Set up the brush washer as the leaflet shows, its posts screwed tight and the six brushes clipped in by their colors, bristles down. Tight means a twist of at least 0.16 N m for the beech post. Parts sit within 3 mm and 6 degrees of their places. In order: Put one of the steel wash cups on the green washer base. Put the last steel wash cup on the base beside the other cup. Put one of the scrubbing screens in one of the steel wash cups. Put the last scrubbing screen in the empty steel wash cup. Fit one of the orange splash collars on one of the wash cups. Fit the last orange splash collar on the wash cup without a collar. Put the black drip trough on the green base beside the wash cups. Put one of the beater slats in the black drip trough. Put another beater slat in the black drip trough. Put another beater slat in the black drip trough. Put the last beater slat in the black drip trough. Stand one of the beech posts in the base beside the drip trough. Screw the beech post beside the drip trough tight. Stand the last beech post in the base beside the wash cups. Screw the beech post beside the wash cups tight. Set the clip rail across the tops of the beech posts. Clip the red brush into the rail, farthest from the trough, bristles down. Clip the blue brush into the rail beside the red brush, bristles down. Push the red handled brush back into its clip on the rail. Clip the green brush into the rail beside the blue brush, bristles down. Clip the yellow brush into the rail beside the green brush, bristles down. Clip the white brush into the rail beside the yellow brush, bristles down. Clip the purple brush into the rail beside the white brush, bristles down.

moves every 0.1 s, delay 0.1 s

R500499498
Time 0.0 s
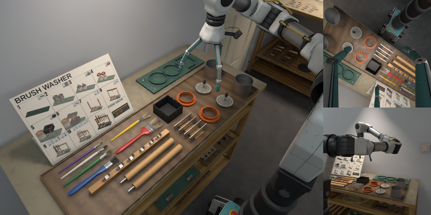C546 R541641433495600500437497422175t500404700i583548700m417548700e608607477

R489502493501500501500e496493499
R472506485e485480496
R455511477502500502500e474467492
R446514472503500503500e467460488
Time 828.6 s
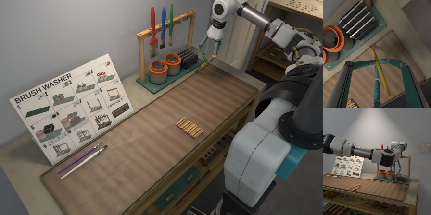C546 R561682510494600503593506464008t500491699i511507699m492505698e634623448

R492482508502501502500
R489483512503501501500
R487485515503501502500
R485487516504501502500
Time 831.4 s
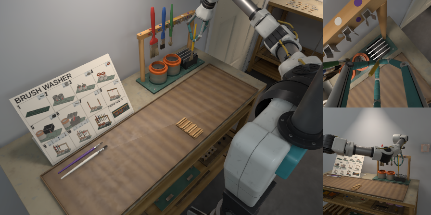C546 R542662531483597517591522464007t500491699i511507699m492505698e615620455

R489461493
R487460493
R483461495
R481463497
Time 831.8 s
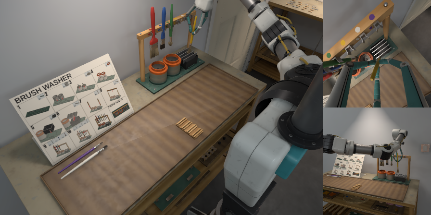C546 R539651529483597516591522464007t500491699i511507699m492505698e611615457

R478470500500500499500
R477476504
R477484507
R478489509
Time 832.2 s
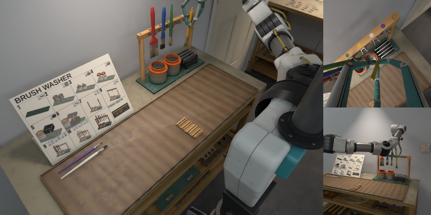C546 R533641529483597515591521464007t500491699i511507699m492505698e603610459

R483493509i493495498m506497498
R487495508
hold
R496497502
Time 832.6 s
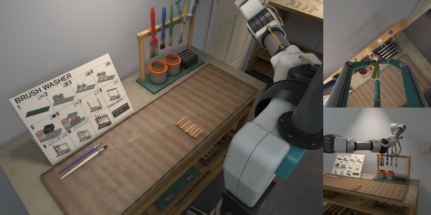C546 R527638533484598515591521464007t500491699i511506699m492504698e595606459

R499498499
hold
hold
hold
R498498499499499499500
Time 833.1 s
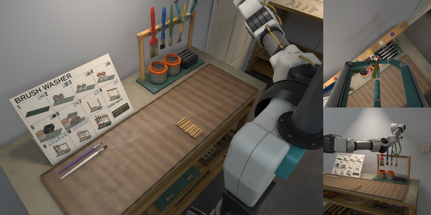C546 R526638534484597516591521464007t500491699i511506699m492504698e593605459

R497498499498498498500
R495498500498497497500
R494498501497496496500
R493498502497496496500
